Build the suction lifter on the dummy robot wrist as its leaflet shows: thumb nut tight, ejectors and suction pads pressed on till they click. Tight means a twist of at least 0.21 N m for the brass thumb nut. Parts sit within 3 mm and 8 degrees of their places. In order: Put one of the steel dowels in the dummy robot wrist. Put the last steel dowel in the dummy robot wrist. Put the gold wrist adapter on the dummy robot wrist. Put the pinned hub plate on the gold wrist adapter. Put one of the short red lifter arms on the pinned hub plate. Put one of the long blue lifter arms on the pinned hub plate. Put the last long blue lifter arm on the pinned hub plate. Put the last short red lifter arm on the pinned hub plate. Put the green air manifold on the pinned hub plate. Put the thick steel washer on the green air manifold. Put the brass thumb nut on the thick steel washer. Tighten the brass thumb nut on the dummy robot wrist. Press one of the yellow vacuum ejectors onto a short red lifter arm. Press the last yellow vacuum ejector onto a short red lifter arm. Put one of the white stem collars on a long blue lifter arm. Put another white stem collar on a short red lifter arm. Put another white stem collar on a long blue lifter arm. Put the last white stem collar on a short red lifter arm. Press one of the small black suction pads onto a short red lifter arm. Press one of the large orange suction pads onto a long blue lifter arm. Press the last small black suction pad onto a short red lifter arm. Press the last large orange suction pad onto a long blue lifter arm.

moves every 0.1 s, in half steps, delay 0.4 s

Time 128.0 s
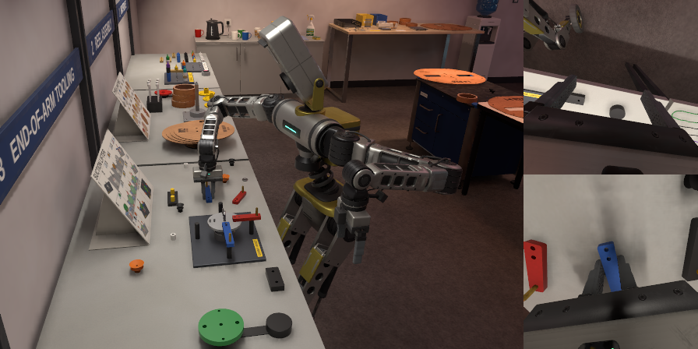C525 R452717649500600500402500482023e459645718 L561674503500600500519500402110e626632530

R529454417
R531460410
R532464408
R530464408
R531466410e480486400
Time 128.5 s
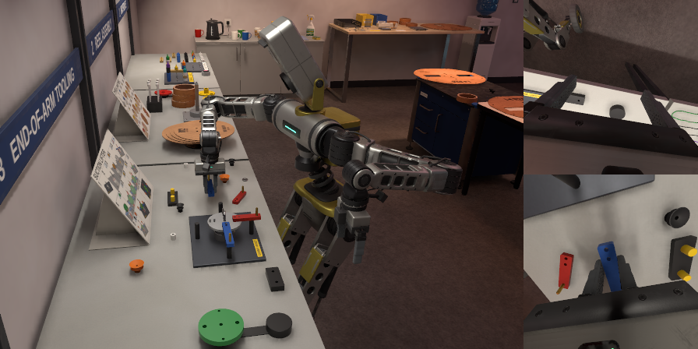C525 R456704636500600500402500482023e452643710 L561674503500600500519500402110e626632530

R531468412
R530472415
R526480425
R519490439
R514500461
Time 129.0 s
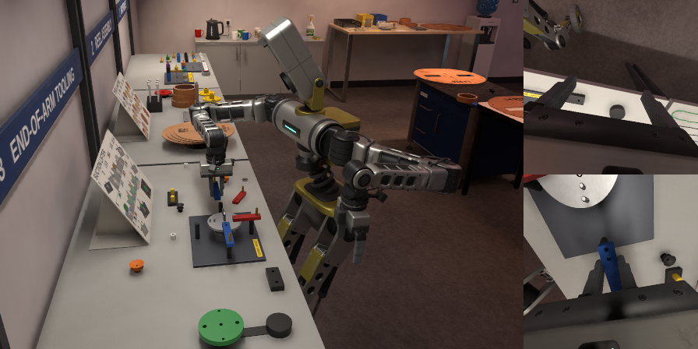C525 R464694611500600500402500482023e443642682 L561674502500600500518500402110e626632530

R508508479
R503512492
R499510498
hold
hold
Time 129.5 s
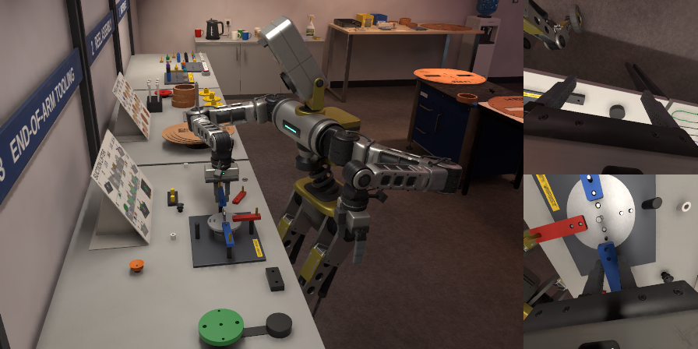C525 R470691595500600500402500482023e444640662 L561674502500600500518500402110e626632530

hold
R500500500
R500504500
R500506500
R501508502
R501510502
R500512500
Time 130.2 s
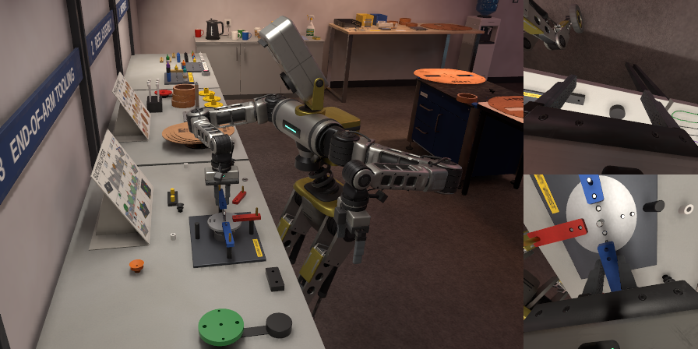C525 R470692594500600500402500482023e444641661 L561674502500600500519500402110e626632530

R500512500
R500510500
R500510500
R500510500
R500510500
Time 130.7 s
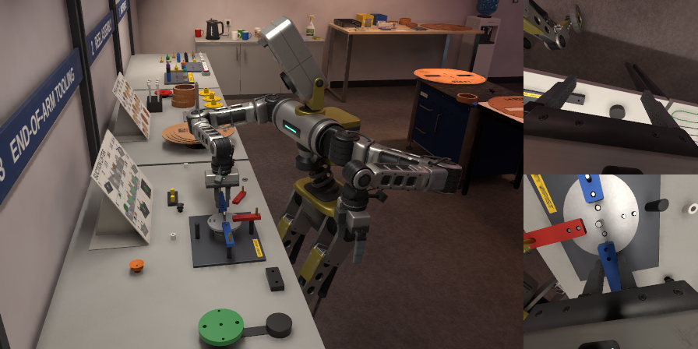C525 R470695594500600500402500482023e444643661 L561674502500600500519500402110e626632530

R500510500
R500510500
R500510500
R500508500
hold
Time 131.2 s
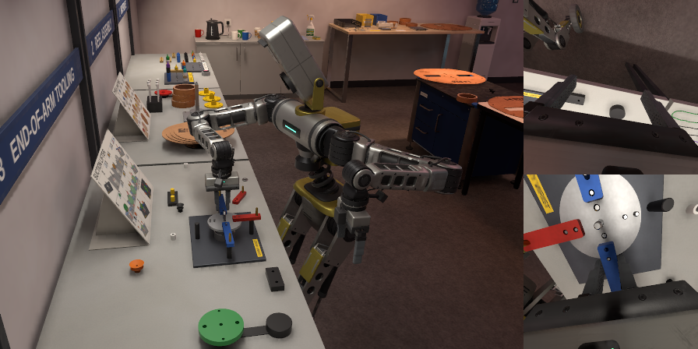C525 R470698594500600500402500482023e444644662 L561674502500600500519500402110e626632530

hold
R500502500500500500512 L500500500500500500460
L500500500500500500460
L500500500500500500460
L500500500500500500464
hold
